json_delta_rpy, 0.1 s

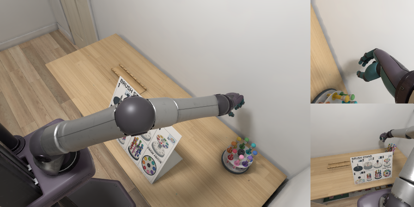R 744 -254 1054, 34 -32 -88, 86 49 15, 22, tips 15 28 125, 24 65 125, 6 65 125, -10 40 66, -22 39 59. Base. Camera 114 -480 1836, 39 48 -79, 78 -63 0

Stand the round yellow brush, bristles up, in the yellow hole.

{"arm": {"position": {"x": -7.2, "y": 13.2, "z": 2.6}, "rotation": {"roll": -3.1, "pitch": 5.1, "yaw": -2.2}}}
